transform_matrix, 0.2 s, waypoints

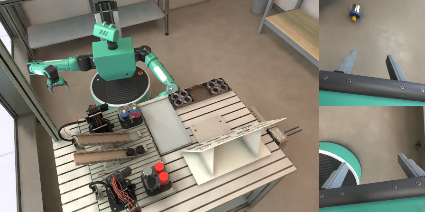R 295 -448 579, -1 -1 -100, 0 -100 1, 110. L 540 36 152, 42 -25 -87, -53 -85 -1, 65. Base. Camera 1653 53 1926, -61 12 -78, 21 98 -1
right matrix: 1.000 0.000 -0.011 0.295 0.000 -1.000 -0.007 -0.448 -0.011 0.007 -1.000 0.579; gripper: 0.110
left matrix: 0.738 -0.527 0.421 0.540 -0.462 -0.850 -0.253 0.036 0.491 -0.008 -0.871 0.152; gripper: 0.065
base: 0.000 0.000 0.000

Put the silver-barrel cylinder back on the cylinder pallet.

right matrix: 1.000 0.000 -0.012 0.295 0.000 -1.000 -0.007 -0.448 -0.012 0.007 -1.000 0.579
left matrix: 0.713 -0.535 0.453 0.579 -0.455 -0.845 -0.282 0.040 0.534 -0.005 -0.846 0.133
